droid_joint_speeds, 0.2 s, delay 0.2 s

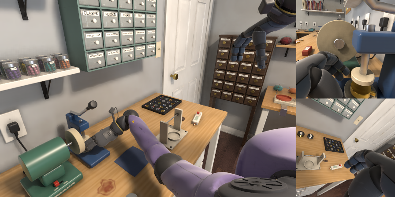R joints 134 -2 -71 82 -93 109 -97, 408 69 1284, 0 0 -100, 100 0 0, 83, tips 17 -11 104, 26 92 107, 7 92 107. L joints 59 5 24 51 -77 -92 132, 579 572 911, 29 65 -70, 85 -52 -12, 50, tips 17 -8 106, 26 -73 107, 7 -73 107. Torso joints 305. Camera -20 408 1377, 90 -12 -41, -14 -99 0

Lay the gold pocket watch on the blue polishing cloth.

[0.00, 0.00, 0.00, 0.00, 0.00, 0.00, 0.00, 0.00, 0.000, 0.000, 0.000, 0.000, 0.000, 0.000, 0.000, 0.000, 0.000, 0.17, 0.13, 0.00, -0.37, 0.01, 0.09, 0.15, 0.39, 0.000, 0.000, 0.000, 0.000, 0.000, 0.000, 0.000, 0.000, 0.000, 0.000]
